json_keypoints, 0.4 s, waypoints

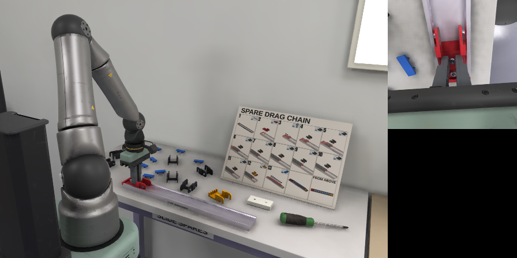R 380 121 32, 0 0 -100, -100 3 0, 10. Base. Camera -469 -567 603, 83 45 -32, 48 -88 2
{"arm": {"points": [379.2, 120.7, 152.1, 394.6, 120.5, 32.2, 364.6, 121.3, 32.1]}, "base": [0.0, 0.0, 0.000]}

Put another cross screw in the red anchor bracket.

{"arm": {"points": [378.6, 119.9, 152.1, 401.5, 119.5, 32.2, 356.6, 120.7, 32.1]}, "base": [0.0, 0.2, 0.000]}
